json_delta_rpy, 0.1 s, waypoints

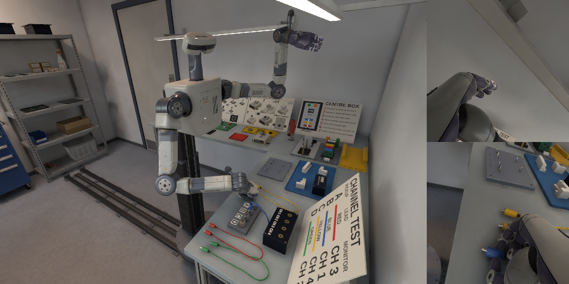R 374 -68 -5, -29 11 -95, 35 94 0, 1, tips 18 34 106, 20 57 108, 7 43 69, -10 40 61, -21 40 55. L 508 244 722, 34 -93 -14, -92 -36 16, 96, tips 15 12 123, 21 -106 124, 4 -106 125, -13 -107 122, -28 -104 102. Base. Camera 763 -825 722, -55 72 -43, 81 58 -6

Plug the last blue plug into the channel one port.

{"right": {"position": {"x": -0.5, "y": 0.0, "z": 4.2}, "rotation": {"roll": -0.1, "pitch": 0.1, "yaw": 0.0}, "grip": 0.00, "thumb": {"thumb_x": 0.9, "thumb_y": 11.5, "thumb_z": -5.8}, "index": {"index_x": 1.4, "index_y": -11.8, "index_z": -7.0}, "middle": {"middle_x": 0.0, "middle_y": 0.0, "middle_z": -1.9}, "ring": {"ring_x": -0.1, "ring_y": 0.1, "ring_z": -1.7}, "little": {"little_x": -0.1, "little_y": 0.4, "little_z": -1.4}}, "left": {"position": {"x": 0.5, "y": -0.3, "z": -0.4}}, "base": {"forward": 0.2, "left": -0.1, "turn_left": 0.0}}
